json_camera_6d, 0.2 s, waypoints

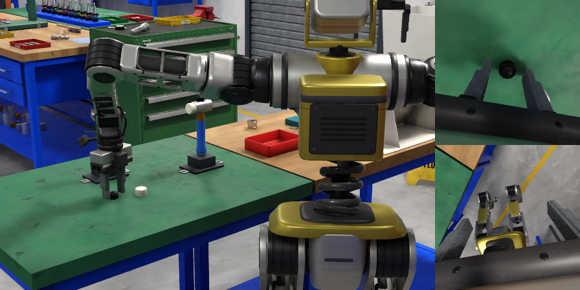R 416 -276 1793, 1 95 30, 100 1 -8, 110. L -277 123 1861, 2 95 30, 60 -25 76, 46. Base. Camera 689, -1 -95 -30
{"right": {"position": [0.416, -0.276, 1.793], "rotation": [0.077, -0.298, 0.951, 0.997, 0.013, -0.077], "gripper": 0.110}, "left": {"position": [-0.277, 0.123, 1.861], "rotation": [-0.802, -0.164, 0.574, 0.597, -0.249, 0.763], "gripper": 0.046}, "base": [0.000, 0.000, 0.000]}

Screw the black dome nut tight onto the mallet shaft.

{"right": {"position": [0.416, -0.276, 1.793], "rotation": [0.077, -0.298, 0.951, 0.997, 0.013, -0.077], "gripper": 0.110}, "left": {"position": [-0.277, 0.129, 1.863], "rotation": [-0.803, -0.165, 0.573, 0.596, -0.249, 0.763], "gripper": 0.046}, "base": [0.000, 0.000, 0.000]}
